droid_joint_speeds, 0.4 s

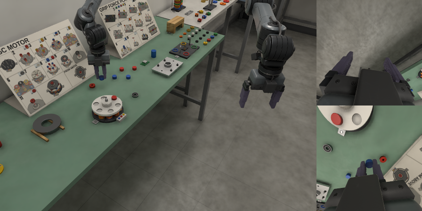R joints -27 27 15 92 -59 -53 44, 223 -436 90, 0 0 -100, 12 -99 0, 23. L joints 25 -4 -8 69 3 -94 6, 570 169 228, 0 0 -100, 0 -100 0, 94. Torso joints 693. Base. Camera 1244 -185 788, -76 2 -65, 0 100 3

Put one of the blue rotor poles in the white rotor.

[0.55, -0.05, -0.18, -0.32, -0.14, -0.22, 0.10, 0.81, 0.00, 0.00, 0.00, 0.00, 0.00, 0.00, 0.00, 0.00, 0.000, 0.000, 0.000, 0.000]
